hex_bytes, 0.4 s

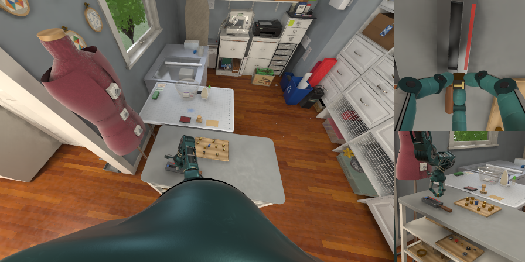R -91 856 328, 1 100 7, 59 -6 80, 14, tips 0 -18 152, 14 8 152, -10 6 151. Base. Camera 1681, 0 82 58, 100 0 0

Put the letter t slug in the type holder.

83677381B8AD7988F1FF48007E77FF80E8018017E68007FF800800800
